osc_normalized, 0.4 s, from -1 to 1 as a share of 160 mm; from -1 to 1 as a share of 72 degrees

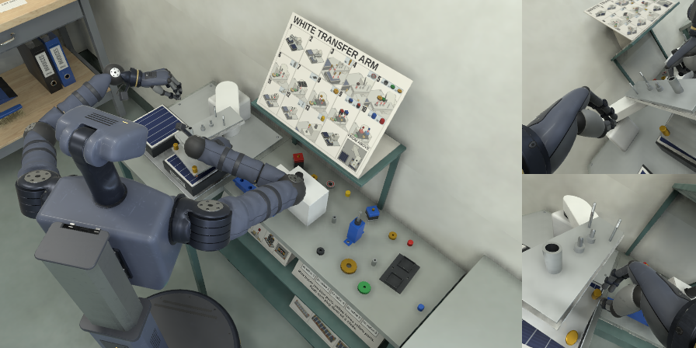R 504 -95 869, 15 17 -97, 83 -56 3, 16, tips 15 31 124, 24 61 126, 7 63 125, -10 43 56, -22 42 51. L 652 84 987, 20 -48 -86, -32 79 -52, 0, tips 15 -41 124, 23 -50 125, 7 -50 125, -10 -41 61, -22 -40 55. Base. Camera -496 -497 2101, 61 15 -78, 22 -98 -2

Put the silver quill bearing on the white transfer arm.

[0.147, -0.540, -0.020, -0.042, 0.039, -0.009, 0.17, 0.000, -0.056, 0.000, 0.000, 0.065, 0.000, 0.000, 0.051, 0.001, 0.001, -0.014, 0.034, 0.003, -0.013, 0.038, 0.000, 0.000, 0.000, 0.000, 0.000, 0.000, 1.00, 0.000, 0.000, 0.000, 0.000, 0.000, 0.000, 0.000, 0.000, 0.000, 0.000, 0.000, 0.000, 0.000, 0.000, 0.000, 0.000, 0.000, 0.000]
